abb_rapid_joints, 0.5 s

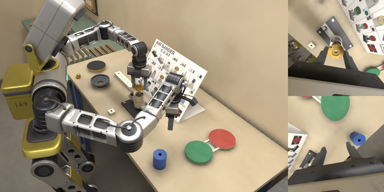R joints 84 34 -75 82 84 -101 67, 516 -182 162, 0 0 -100, -35 -94 0, 64. L joints 95 31 -90 99 95 -91 128, 438 98 162, 0 0 -100, 87 -50 0, 49. Torso joints 435. Base. Camera 220 -947 934, 18 77 -62, 97 -22 0
T_ROB_R: MoveAbsJ [84.3,34.2,-75.1,81.8,83.5,-100.9,66.6], vmax, fine, tool0;
T_ROB_R: g_MoveTo 64.4;
T_ROB_L: MoveAbsJ [95.1,31.0,-90.4,99.3,95.0,-91.5,128.3], vmax, fine, tool0;
T_ROB_L: g_MoveTo 49.3;
Set_torso [435.0];
Set_base [0.0,0.0,0.0];

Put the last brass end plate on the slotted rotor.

T_ROB_L: MoveAbsJ [92.0,31.2,-92.0,99.6,91.8,-88.8,128.3], vmax, fine, tool0;
T_ROB_L: g_MoveTo 39.2;
Set_base [-0.2,0.0,0.0];
